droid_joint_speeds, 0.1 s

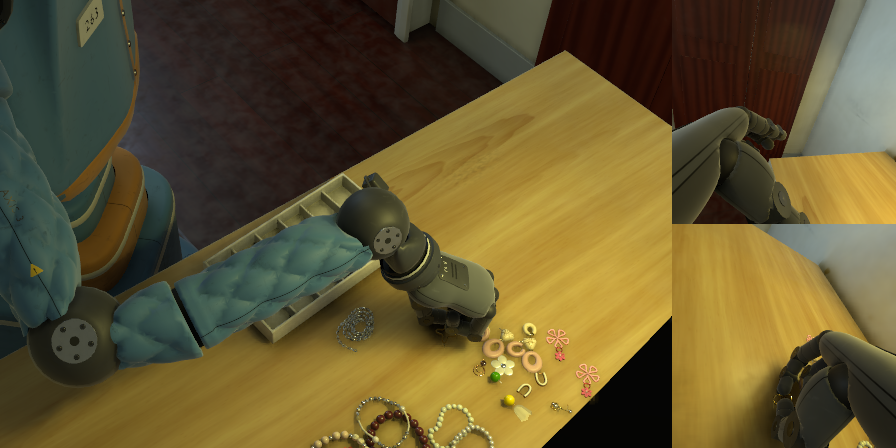R joints 48 41 -41 96 -145 68 -149, 624 -272 -1, 0 0 -100, 100 9 0, 0, tips 17 34 107, 25 53 109, 6 44 70, -13 40 62. L joints 72 39 -52 142 26 -109 130, 523 138 275, 57 -53 -63, -70 -72 -2, 96, tips 17 13 122, 29 -106 124, 6 -107 125, -18 -107 121. Torso joints 255. Camera 530 -858 866, -5 63 -77, 99 13 4

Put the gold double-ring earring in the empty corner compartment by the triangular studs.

[0.01, 0.00, 0.00, 0.01, 0.01, 0.01, 0.00, 1.00, 0.000, 0.000, 0.000, 0.000, 0.000, 0.000, 0.000, 0.000, -0.010, 0.000, 0.000, 0.000, 0.00, 0.00, 0.00, 0.00, 0.00, 0.00, 0.00, 0.00, 0.000, 0.000, 0.000, 0.000, 0.000, 0.000, 0.000, 0.000, 0.000, 0.000, 0.000, 0.000, 0.000]
